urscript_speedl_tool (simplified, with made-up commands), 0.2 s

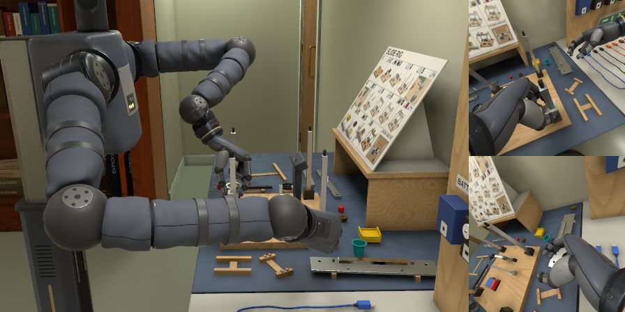R 143 419 842, -17 47 87, 97 24 6, 36, tips 15 22 124, 24 72 125, 6 73 125, -10 40 66, -21 39 60. L -11 408 1007, -6 92 -39, -100 -5 1, 11, tips 15 -28 124, 15 -63 125, 7 -45 62, -10 -43 55, -22 -42 51. Base. Camera 1362, -1 30 95, 100 2 0

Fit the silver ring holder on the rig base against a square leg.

right: speedl(in_tool([0.000, 0.000, 0.000, 0.00, 0.00, 0.00]), a=5)
right: rq_move(160)
right: set_thumb([0.000, 0.000, 0.000])
right: set_index([0.000, 0.000, 0.000])
right: set_middle([0.000, 0.000, 0.000])
right: set_ring([0.000, 0.000, 0.000])
right: set_little([0.000, 0.000, 0.000])
left: speedl(in_tool([-0.020, -0.002, 0.049, 0.00, 0.00, 0.00]), a=5)
left: rq_move(255)
left: set_thumb([0.000, 0.000, 0.000])
left: set_index([0.000, 0.000, 0.000])
left: set_middle([0.000, 0.000, 0.000])
left: set_ring([0.000, 0.000, 0.000])
left: set_little([0.000, 0.000, 0.000])
set_base([0.000, 0.000, 0.00])
